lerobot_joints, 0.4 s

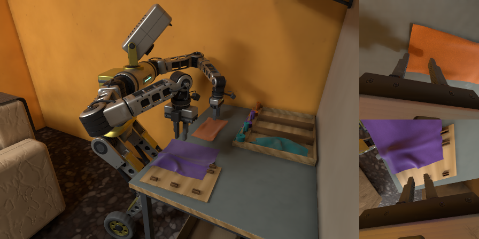R joints 93 74 -75 115 99 -107 -33, 366 -331 908, 0 0 -100, 97 -25 0, 22. L joints 99 37 -109 98 96 -76 44, 457 158 775, 0 0 -100, -25 -97 0, 45. Torso joints 267. Base. Camera 536 -1020 1321, -22 87 -44, 97 24 -1
{"right_j1.pos": 93.5, "right_j2.pos": 73.8, "right_j3.pos": -74.5, "right_j4.pos": 115.1, "right_j5.pos": 99.2, "right_j6.pos": -106.8, "right_j7.pos": -32.6, "right_grip.pos": 20, "left_j1.pos": 99.0, "left_j2.pos": 37.2, "left_j3.pos": -108.9, "left_j4.pos": 97.9, "left_j5.pos": 95.7, "left_j6.pos": -76.0, "left_j7.pos": 44.3, "left_grip.pos": 41, "t1.pos": 266.5, "forward.pos": 0.0, "left.pos": 0.0, "turn_left.pos": 0.0}

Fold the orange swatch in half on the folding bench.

{"right_j1.pos": 93.5, "right_j2.pos": 73.8, "right_j3.pos": -74.5, "right_j4.pos": 115.1, "right_j5.pos": 99.2, "right_j6.pos": -106.8, "right_j7.pos": -32.6, "right_grip.pos": 20, "left_j1.pos": 97.3, "left_j2.pos": 37.1, "left_j3.pos": -109.4, "left_j4.pos": 97.7, "left_j5.pos": 94.2, "left_j6.pos": -74.5, "left_j7.pos": 44.5, "left_grip.pos": 41, "t1.pos": 266.5, "forward.pos": 0.0, "left.pos": 0.0, "turn_left.pos": 0.0}
